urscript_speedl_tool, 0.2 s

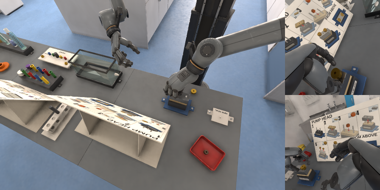R -81 449 487, 76 55 -34, -42 1 -91, 62, tips 17 7 124, 27 86 124, 6 86 124, -13 40 66. L 98 529 341, 2 100 1, 88 -2 47, 25, tips 17 -18 123, 26 -75 124, 6 -44 74, -13 -40 66. Base. Camera 1420, -7 85 53, 100 8 0

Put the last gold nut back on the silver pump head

speedl(in_tool([0.000, 0.000, 0.000, 0.00, 0.00, 0.00]), a=5) # right
rq_move(90) # right
set_thumb([0.000, 0.000, 0.000]) # right
set_index([0.000, 0.000, 0.000]) # right
set_middle([0.000, 0.000, 0.000]) # right
set_ring([0.000, 0.000, 0.000]) # right
speedl(in_tool([0.006, 0.002, -0.002, -0.04, 0.00, -2.07]), a=5) # left
rq_move(187) # left
set_thumb([0.000, 0.000, 0.000]) # left
set_index([0.000, 0.000, 0.000]) # left
set_middle([0.000, 0.001, 0.007]) # left
set_ring([0.000, 0.000, 0.007]) # left
set_base([0.000, 0.000, 0.00])
